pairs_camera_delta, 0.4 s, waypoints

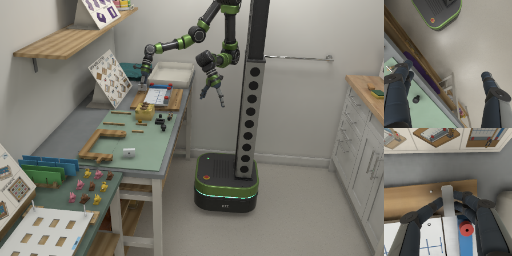R -338 -294 2458, -23 82 52, 6 -52 85, 14, tips 0 -15 144, 12 16 146, -12 15 146. L 114 -154 2008, -2 86 51, 73 36 -58, 126, tips 0 75 145, 12 -74 147, -12 -74 147. Base. Camera 949, 3 -89 -46

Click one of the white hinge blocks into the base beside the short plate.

R: position x=+0 y=+9 z=+6 grip=-13 thumb thumb_x=+0 thumb_y=+25 thumb_z=-12 index index_x=+0 index_y=-24 index_z=-11 middle middle_x=+0 middle_y=-25 middle_z=-13 | L: position x=+0 y=+0 z=+0 | base forward=+0 left=+0 turn_left=+0.0
